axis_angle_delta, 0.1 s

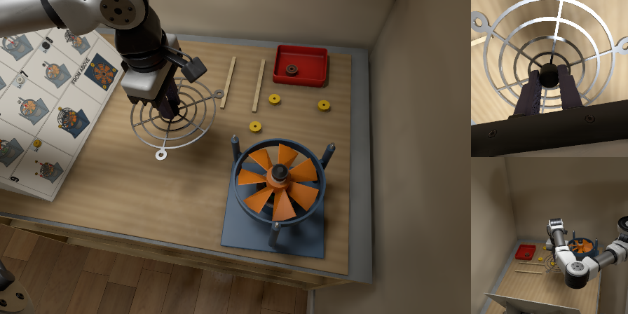R 593 -100 173, 0 0 -100, -97 25 0, 22. Base. Camera 274 -255 605, 44 7 -90, 2 -100 -6

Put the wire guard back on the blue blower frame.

position: -1.6 -2.7 4.1; rotation: 0.56 0.81 -0.18 0.2; gripper: 0.0
base: 0.0 0.0 0.0
